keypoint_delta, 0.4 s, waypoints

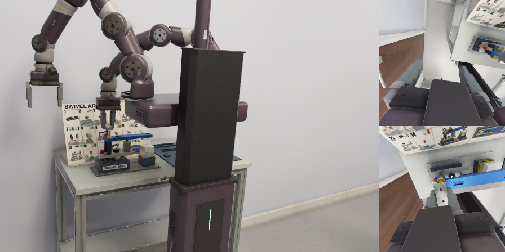R -332 347 1386, 0 100 0, 85 0 53, 27. L -534 239 1228, 0 100 0, 86 1 51, 94. Base. Camera 551, 2 23 97, 100 -7 0

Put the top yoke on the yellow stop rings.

R500503501503499502496499497 L500500500501499501501500501 B501500500
